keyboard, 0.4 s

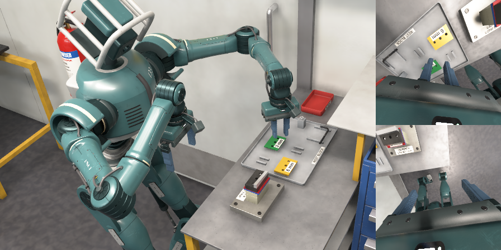R -125 859 1006, 0 100 0, -50 0 -87, 110. L 184 991 1219, 0 100 -1, -98 0 -17, 27. Base. Camera 1117, -7 60 80, 99 12 0

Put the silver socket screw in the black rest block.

L> d56 f22 w99 i1 q26
